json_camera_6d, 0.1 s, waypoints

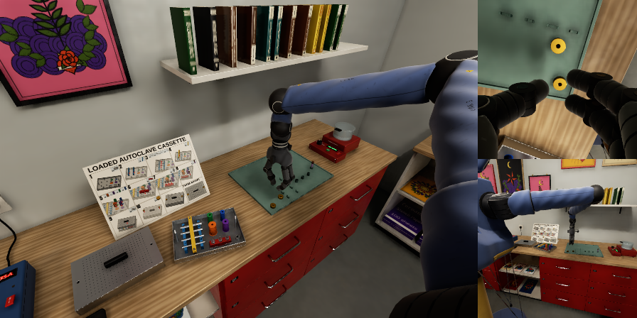R 165 101 938, 4 84 54, 71 35 -61, 18, tips 0 -21 176, 15 19 178, -15 20 178. Base. Camera 755, 0 -81 -59
{"arm": {"position": [0.165, 0.101, 0.938], "rotation": [0.698, -0.408, 0.588, 0.715, 0.349, -0.606], "gripper": 0.018, "thumb": [0.000, -0.021, 0.176], "index": [0.015, 0.019, 0.178], "middle": [-0.015, 0.020, 0.178]}, "base": [0.000, 0.000, 0.000]}

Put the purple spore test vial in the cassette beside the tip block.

{"arm": {"position": [0.232, 0.062, 0.993], "rotation": [0.691, -0.419, 0.589, 0.720, 0.330, -0.611], "gripper": 0.018, "thumb": [0.000, -0.021, 0.176], "index": [0.015, 0.018, 0.178], "middle": [-0.015, 0.020, 0.178]}, "base": [0.000, 0.000, 0.000]}
